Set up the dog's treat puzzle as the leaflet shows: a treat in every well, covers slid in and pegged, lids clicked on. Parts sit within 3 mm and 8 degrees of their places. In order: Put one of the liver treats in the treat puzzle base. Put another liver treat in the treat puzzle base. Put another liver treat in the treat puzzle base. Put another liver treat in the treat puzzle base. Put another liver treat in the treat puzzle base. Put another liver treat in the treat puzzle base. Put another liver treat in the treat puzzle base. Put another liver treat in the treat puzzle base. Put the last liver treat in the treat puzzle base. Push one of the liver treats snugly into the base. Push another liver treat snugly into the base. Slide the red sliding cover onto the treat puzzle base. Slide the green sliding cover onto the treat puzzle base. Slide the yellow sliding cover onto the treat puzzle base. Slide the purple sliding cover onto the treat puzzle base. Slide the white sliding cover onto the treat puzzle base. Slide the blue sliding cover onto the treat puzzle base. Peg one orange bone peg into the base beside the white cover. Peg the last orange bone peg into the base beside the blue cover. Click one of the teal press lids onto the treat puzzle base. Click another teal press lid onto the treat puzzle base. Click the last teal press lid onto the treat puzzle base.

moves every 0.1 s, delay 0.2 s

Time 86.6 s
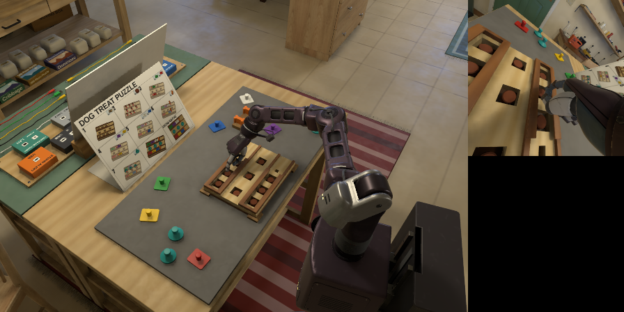C547 R507760489500600500415500447000t528565580i524592602m505534554r492531549l481532546e572700472

R496500499
hold
hold
R490504490500498500500
R483508481500496499500
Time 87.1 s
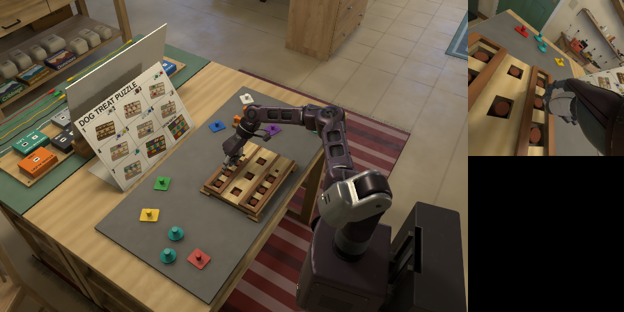C547 R504758486500600500417500444000t528565580i524592602m505534554r492531549l481532546e571699472

R483514483500496499500
R490517492
R496517500500499500500
R498513501
R498508500
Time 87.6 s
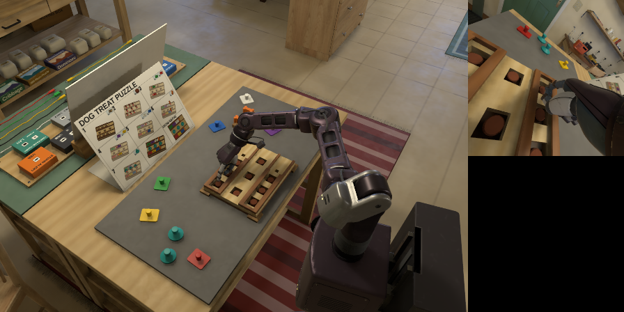C547 R499763480501600500419501441000t528565580i524592602m505534554r492531549l481532546e567700472

hold
R498503499
R499501499
R500493498
R502484497500499500500
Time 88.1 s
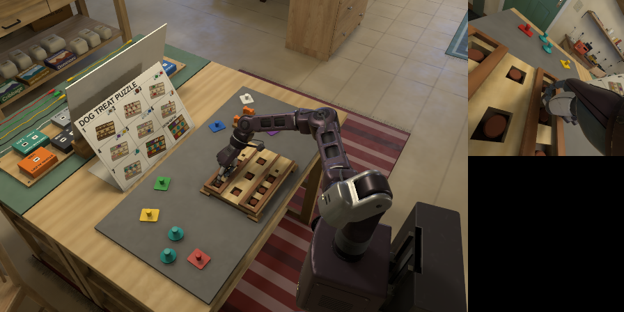C547 R499764479500600500420500441000t528565580i524592602m505534554r492531549l481532546e566701472

R511483492500495500500
R521488486500491500500
R529497481500489500500
R529504481500489500500
R522512486499492499500
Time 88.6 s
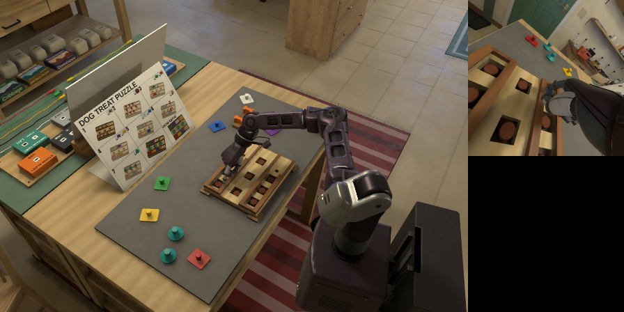C547 R506758474500600501426500433000t528565580i524592602m505534554r492531549l481532546e576699471

R511517493499495499500
R503517498
R499514500
R498508502
R498504504
